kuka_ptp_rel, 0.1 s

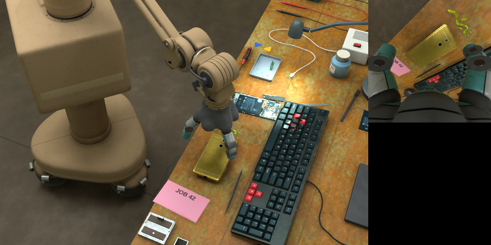R joints 70 60 119 0 90 -49, 274 -667 107, 0 0 -100, 93 -36 0, 129, tips 0 -75 120, 65 37 120, -65 37 120. Torso joints 59. Camera -65 -1401 1080, 21 62 -75, 94 -35 -2

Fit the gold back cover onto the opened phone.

PTP_REL {A1 0.01, A2 1.00, A3 -0.27, A4 -0.01, A5 0.09, A6 2.89}
GRIP(130.0)
